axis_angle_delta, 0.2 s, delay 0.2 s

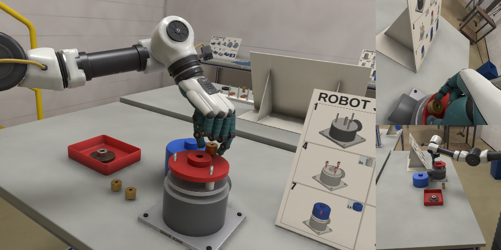R 566 -622 151, 0 0 -100, 0 -100 0, 17, tips 15 24 124, 15 69 125, 7 44 69, -10 40 60, -22 40 55. Base. Camera 80 -902 387, 77 54 -33, 60 -80 8

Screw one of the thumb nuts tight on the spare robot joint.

position: 0.0 0.0 0.0; rotation: 0.01 0.01 1.00 16.9; gripper: 1.7; thumb: 0.0 0.0 0.0; middle: 0.0 0.0 0.3; ring: 0.0 0.0 0.3; little: 0.1 -0.1 0.4
base: 0.0 0.0 0.0
